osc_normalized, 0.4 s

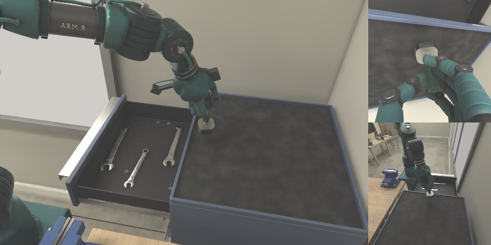R 346 -480 253, 32 -29 -90, 94 22 26, 10, tips 0 -14 143, 35 -2 142, 12 14 148, -12 14 148, -35 -2 142. Camera -331 -555 746, 77 15 -63, 20 -98 1

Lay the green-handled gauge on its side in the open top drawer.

[0.347, 0.471, -0.113, 0.055, -0.180, -0.147, 1.00, 0.000, -0.006, 0.004, 0.000, 0.000, 0.000, 0.000, 0.000, 0.000, 0.000, 0.000, 0.000, 0.000, 0.000, 0.000]
